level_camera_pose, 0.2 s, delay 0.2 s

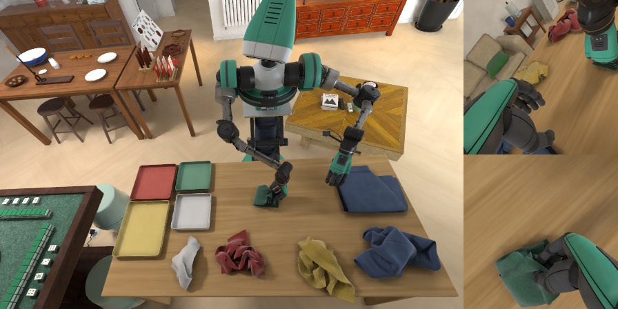R 97 1054 553, -67 73 -12, 72 68 13, 2, tips 15 41 124, 20 58 125, 4 57 125, -13 53 121, -28 56 109. L 371 914 548, 0 100 0, 51 0 86, 44, tips 15 -17 124, 21 -76 125, 4 -77 125, -12 -76 122, -28 -79 109. Base. Camera 1108, -7 79 61, 100 9 0
R524763388433573488572568513002t500500500i500500500m500500500r500500500l500500500 L593729387500600500551500586044t500500500i500500500m500500500r500500500l500500500 B500500500

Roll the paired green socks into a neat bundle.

R526766388430570485568572514000t502521491i500490497m500495498r500501500
